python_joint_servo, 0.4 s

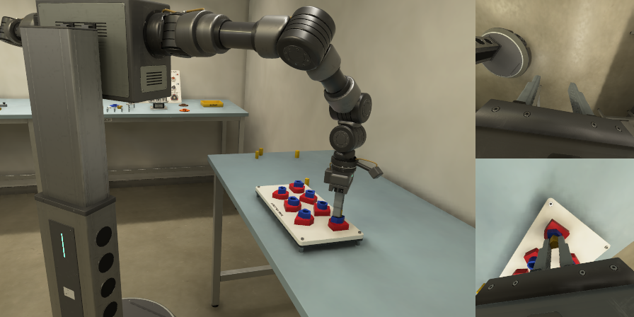R joints 79 107 -122 89 -48 3 162, 134 -725 935, 0 -1 -100, -100 -1 0, 15. L joints 90 78 -110 122 -73 -10 75, 344 480 1005, 0 0 -100, 84 54 0, 56. Torso joints 888. Base. Camera -783 -839 1357, 86 40 -31, 43 -90 4
right.servo_j([1.376, 1.868, -2.122, 1.562, -0.830, 0.057, 2.835])
right.gripper.move(0.015)
left.servo_j([1.578, 1.359, -1.928, 2.122, -1.273, -0.180, 1.305])
left.gripper.move(0.056)
torso.move(0.888)
base.move(0.000, 0.000, 0.000)

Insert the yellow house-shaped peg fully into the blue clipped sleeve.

right.servo_j([1.376, 1.869, -2.121, 1.564, -0.832, 0.055, 2.835])
right.gripper.move(0.030)
left.servo_j([1.578, 1.360, -1.928, 2.122, -1.273, -0.179, 1.304])
